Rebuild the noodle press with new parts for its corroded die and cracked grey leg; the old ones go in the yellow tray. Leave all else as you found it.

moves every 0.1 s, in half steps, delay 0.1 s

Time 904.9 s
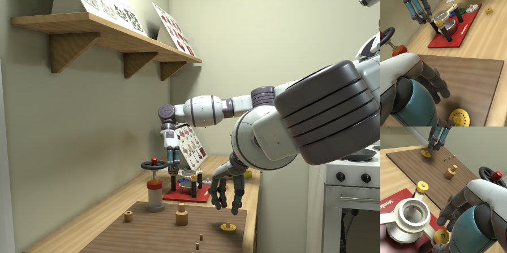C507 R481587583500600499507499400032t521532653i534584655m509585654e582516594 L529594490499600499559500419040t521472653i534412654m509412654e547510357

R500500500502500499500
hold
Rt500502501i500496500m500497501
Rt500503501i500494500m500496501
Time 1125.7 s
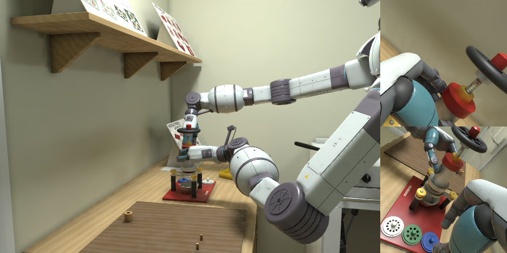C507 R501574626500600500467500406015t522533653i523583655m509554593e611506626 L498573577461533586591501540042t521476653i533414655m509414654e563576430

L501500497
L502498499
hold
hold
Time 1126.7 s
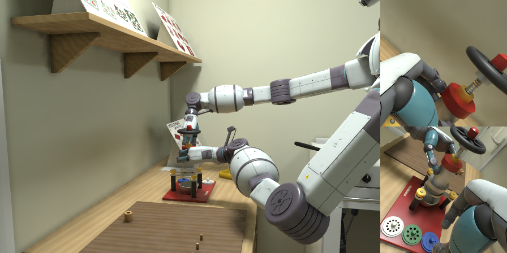C507 R501574626500600500467500406015t522533653i523583655m509554593e611506626 L498574577461533586591501540042t520476653i533414655m509414654e563576430

L502498499
hold
L504498498
L502498499
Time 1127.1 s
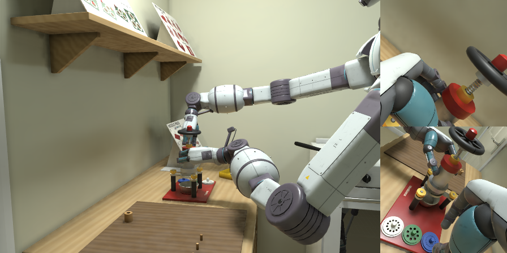C507 R501574626500600500467500406015t522533653i523583655m509554593e611506626 L498574577461533586591501540042t520476653i533414655m509414654e564576430

L502500499
Le495496498
L502498499
Lt506469493
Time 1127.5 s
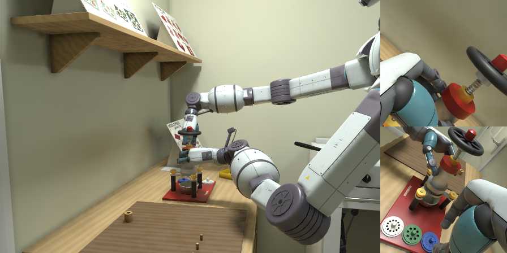C507 R501574626500600500467500406015t522533653i523583655m509554593e611506626 L498575577461533586591501541042t520476653i533414655m509414654e563576430

L501500497
hold
L502498499
L502496499
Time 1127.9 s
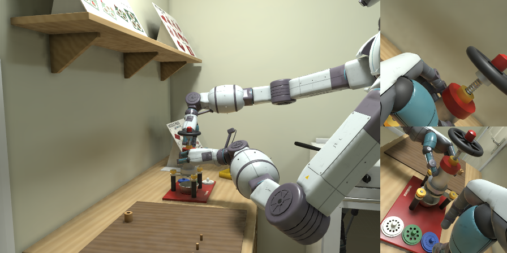C507 R501574626500600500467500406015t522533653i523583655m509554593e611506626 L498575577461533586591501540042t521476653i533414655m509414654e563576430

hold
L501498497
hold
L502498499
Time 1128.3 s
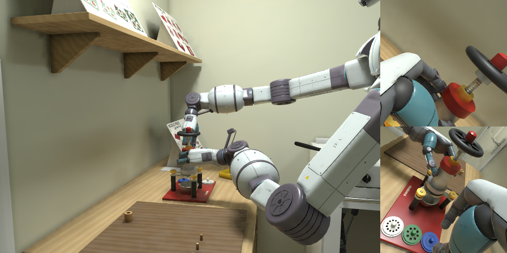C507 R501574626500600500467500406015t522533653i523583655m509554593e611506626 L498576577462533586591501540042t521476653i533414655m509414654e563576430

hold
L504500498
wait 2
L502502499
hold
L502496499
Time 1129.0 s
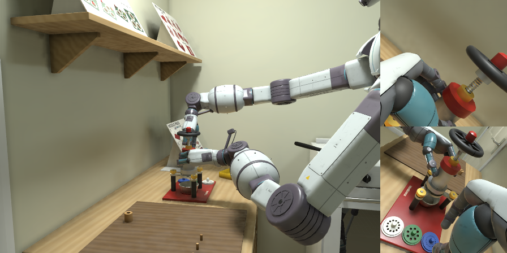C507 R501574626500600500467500406015t522533653i523583655m509554593e611506626 L498576576461532586591501540042t522476653i533414655m509414654e564577430

R500500500
hold
hold
hold
hold
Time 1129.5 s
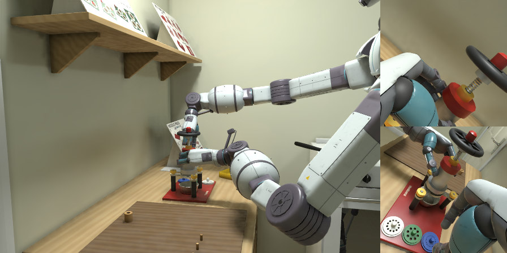C507 R501574626500600500467500406015t522533653i523583655m509554593e611506626 L498576577461533586591501540042t522476653i533414655m509414654e564577430

L502498499
hold
L502500499500504500500
L502500499500508500500
L499500498500514500500
L497500499500518500500
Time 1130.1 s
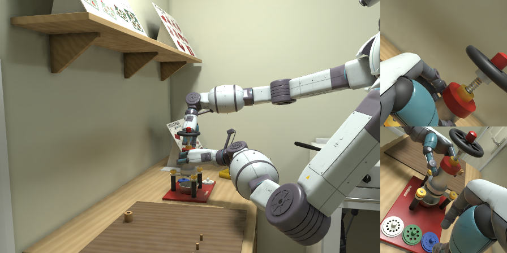C507 R501574626500600500467500406015t522533653i523583655m509554593e611506626 L498576576466533588593501535042t522476654i533413655m509414654e562575428

L497500499500526500500
L496500500500530500500e461464455
L496500500500532500500
L496500500499532498500
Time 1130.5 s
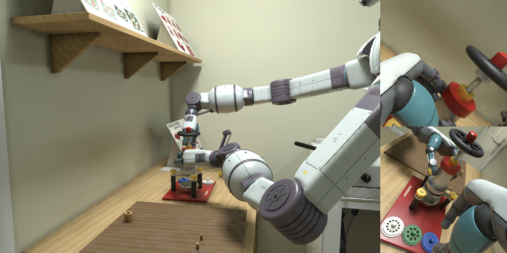C507 R501574626500600500467500406015t522533653i523583655m509554593e611506626 L498576577484533593599502516042t522476654i533413655m509413654e556569419

L496500502499526498500t502470493m499514496
L498500501500516500500
L501500502500512500500
L501500502500512500500
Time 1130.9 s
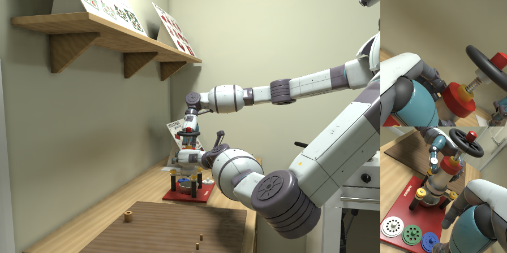C507 R501574626500600500467500406015t522533653i523583655m509554593e611506626 L497576577497533594600502502042t522476653i533413655m509413655e551564415

L499500503499512498500
L499500503500512500500
L499502503500518500500e470462490
L497502504500528500500
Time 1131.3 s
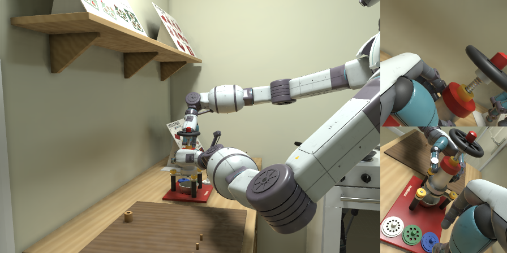C507 R501574626500600500467500406015t522533653i523583655m509554593e611506626 L497576577505533594600502495042t522475653i533413655m509413655e548561413

L496502505500532500500
L496502505499532498500
L496502506499532498500
L496502506498532501500
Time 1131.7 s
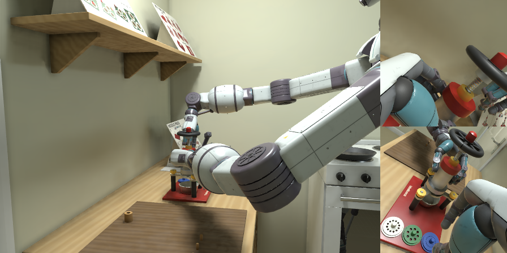C507 R501574626500600500467500406015t522533653i523583655m509554593e611506626 L497576577528532590595501470042t522475653i533413655m509413655e536544411

L496502506498534501500
L497502508498534501500
L497502508497532499500
L500502509497532499500
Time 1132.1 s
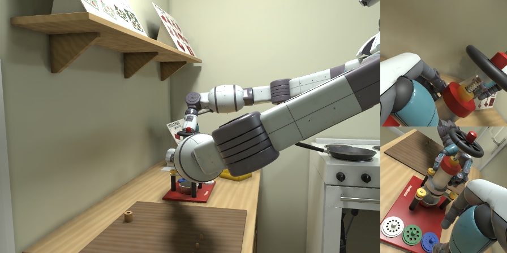C507 R501574626500600500467500406015t522533653i523583655m509554593e611506626 L496576577549532581586501448042t522475653i533413655m509413655e527527417

L500502509498532501500
L500502509498532501500
L501502511498532501500
L503502510498532501500e494482564
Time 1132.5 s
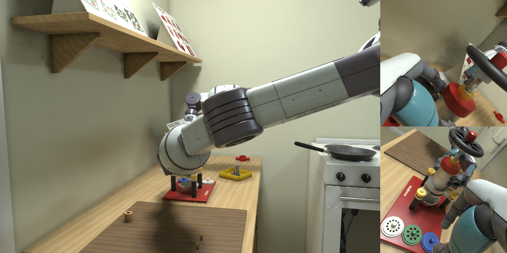C507 R501574626500600500467500406015t522533653i523583655m509554593e611506626 L496576578564532570573502432042t522475653i533413655m509413655e523518425

L503502510498530501500t501471493e498490562
L505502509498526501500e500492558
L505502506500518500500e500496545
L505502506500512500500e502500530
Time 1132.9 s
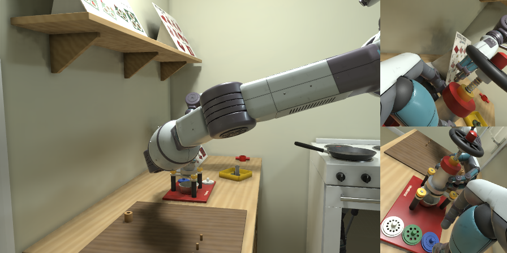C507 R501574626500600500467500406015t522533653i523583655m509554593e611506626 L496576578576533556559502419042t522475653i533413655m509413655e522515437

hold
hold
hold
hold
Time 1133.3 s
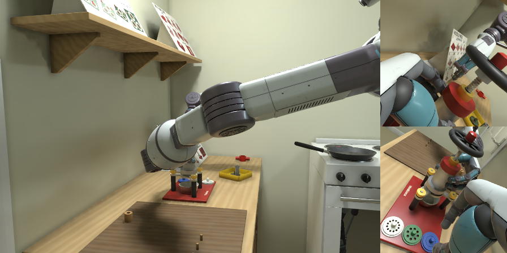C507 R501574626500600500467500406015t522533653i523583655m509554593e611506626 L496576578578532553556501417042t522475653i533413655m509413655e522515441

hold
L500496500
hold
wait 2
L499496498
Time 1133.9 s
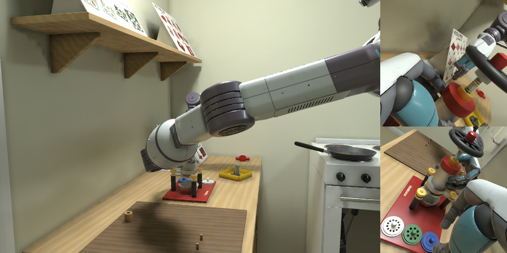C507 R501574626500600500467500406015t522533653i523583655m509554593e611506626 L496576578578533553556501417042t521475653i533413655m509413655e522514441

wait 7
L502500499t501477495i499513497m500512496
Lt500491499i500505499m500505499
Lt500501500i500499500m500499500
hold
Li500499500m500499500
Lt501500500
Lt500502500i500498500m500498500
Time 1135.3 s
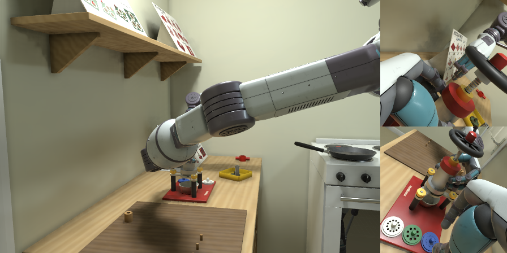C507 R501574626500600500467500406015t522533653i523583655m509554593e611506626 L496576578578533553556501417047t521478654i533410655m509411655e522514441

L500500500t500506500i500494500m500493500
Lt500508500i500490500m500489499
Lt501507500i500490500m500490499
Lt501503500
Li501498500m500498500
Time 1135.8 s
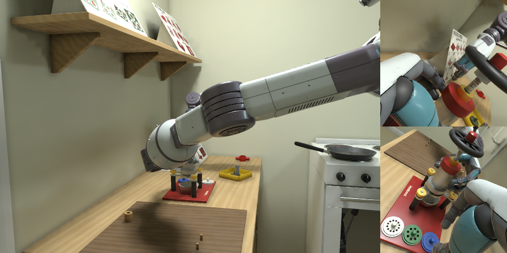C507 R501574626500600500467500406015t522533653i523583655m509554593e611506626 L496576578578533553556501417064t521485654i533401655m509400655e522514441

hold
L505504497498494501500
L510508497498484501500t500501500i500499500
L511508495497474499500
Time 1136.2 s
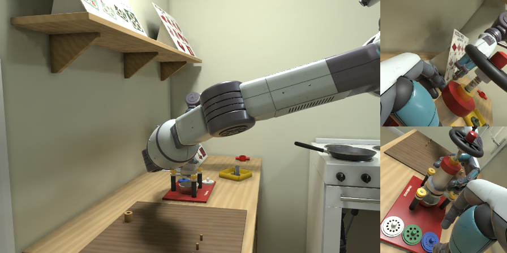C507 R501574626500600500467500406015t522533653i523583655m509554593e611506626 L496576578577533555558501419067t522486654i534399655m509398655e522514440

L509504491497468499500
L509502491498464501500
L510502493498462501500
L508500494500462500500
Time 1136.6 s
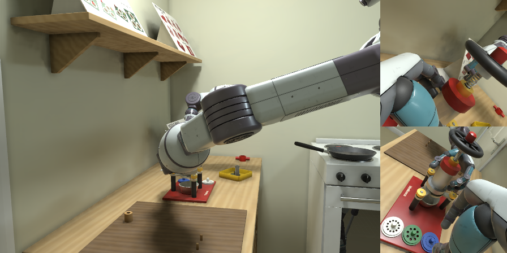C507 R501574626500600500467500406015t522533653i523583655m509554593e611506626 L498577577559534573578499438068t522487654i534398655m509398655e523518423

L507498496500462500500
L507500496500462500500
L508500498503464501500
L508502498503464501500
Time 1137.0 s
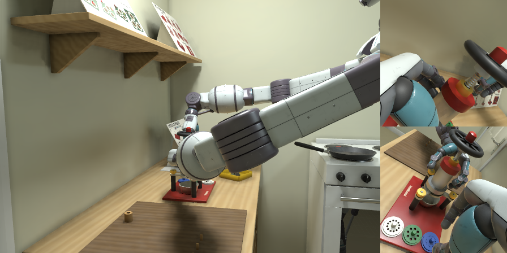C507 R501574626500600500467500406015t522533653i523583655m509554593e611506626 L498577577537535586592500461068t522487654i534398655m509398655e531534413

L508502498502462499500
L508500498502462499500e567604499
L509502500501462502500e566596511
L508500503501460502500e566588524
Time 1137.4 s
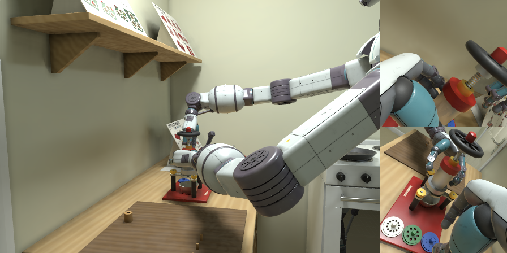C507 R501574626500600500467500406015t522533653i523583655m509554593e611506626 L499577576513535593599500487068t522487654i534398655m509398655e544554411

L509500504503460501500e565582534
L509500504503462501500
L509504504502462499500
L507500505502462499500
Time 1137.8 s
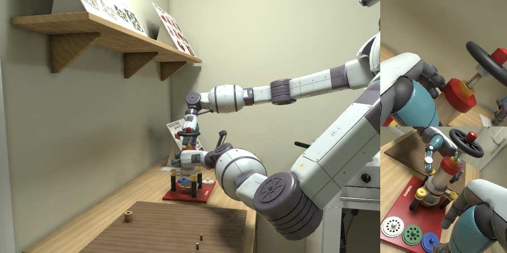C507 R501574626500600500467500406015t522533653i523583655m509554593e611506626 L499577576487535593599500514068t522487654i534398655m509398655e556569418

L508500507501462502500e551548559
L508504507501462502500e549542565
L508502507501460502500e547538570
L508502507500460500500e544532574
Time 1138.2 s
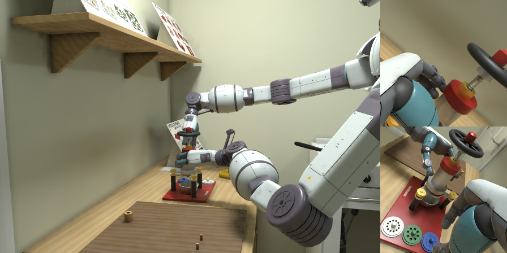C507 R501574626500600500467500406015t522533653i523583655m509554593e611506626 L499577576465534587593500537068t522487654i534398655m509398655e563576427

L509502509500462500500
L507500510500462500500
L508502512500462500500
L508502512501462502500e535508586
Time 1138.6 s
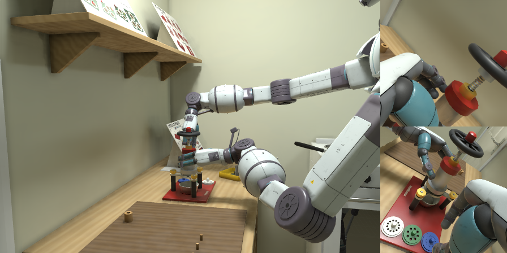C507 R501574626500600500467500406015t522533653i523583655m509554593e611506626 L500577576440535572577499564068t522487654i534398655m509398655e574583446

L508500512499462503500e530500586
L505500511498462501500e527494587
L506500512500462500500e511484584
L506500512500466500500e493472573
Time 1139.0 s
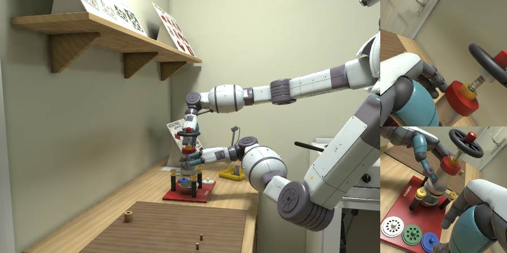C507 R501574626500600500467500406015t522533653i523583655m509554593e611506626 L500577577423534553557500582068t522487654i534398655m509398655e579582462

L505500511500470500500e484466560
L502498508498478501500e483470547
L501502506498486501500e487478531
L500502504499492498500e491488518
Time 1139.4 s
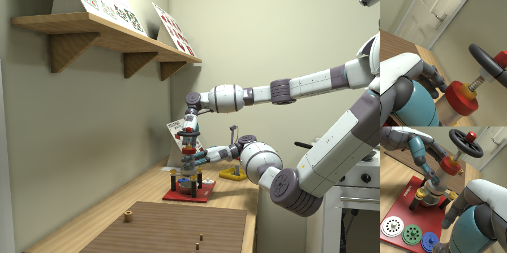C507 R501574626500600500467500406015t522533653i523583655m509554593e611506626 L501578577415534539542500591068t522487654i534398655m509398655e576576472

hold
hold
hold
hold
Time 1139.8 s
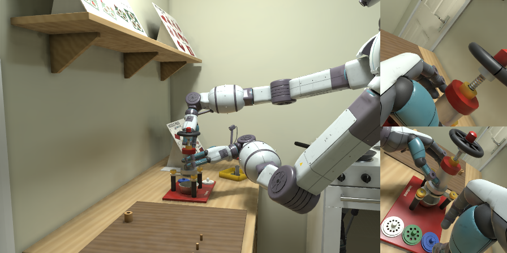C507 R501574626500600500467500406015t522533653i523583655m509554593e611506626 L501577578414535538541500591068t522487654i534398655m509398655e575575473

hold
L498500501
hold
L498500501
hold
